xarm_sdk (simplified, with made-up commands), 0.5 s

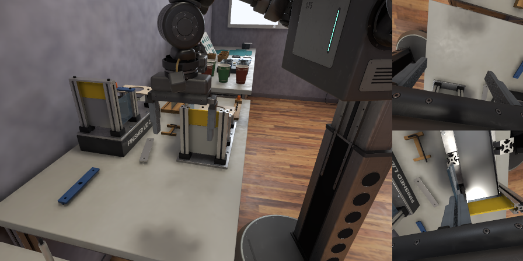R 474 -122 1044, 0 0 -100, -95 31 0, 3. L 510 215 1067, 0 0 -100, 95 -32 0, 110. Base. Camera 519 652 1301, -8 -88 -47, -100 8 1
right.set_servo_cartesian([474.1, -122.3, 1043.7, -179.8, 0.0, -108.1])
right.set_gripper_position(23)
left.set_servo_cartesian([509.8, 214.5, 1067.0, -179.9, 0.1, 71.1])
left.set_gripper_position(850)
base.move(0.0, 0.0, 0.0)

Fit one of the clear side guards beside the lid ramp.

right.set_servo_cartesian([474.7, -122.0, 1035.6, -179.8, 0.0, -108.1])
right.set_gripper_position(0)
left.set_servo_cartesian([509.8, 213.9, 1067.1, -179.9, 0.0, 71.1])
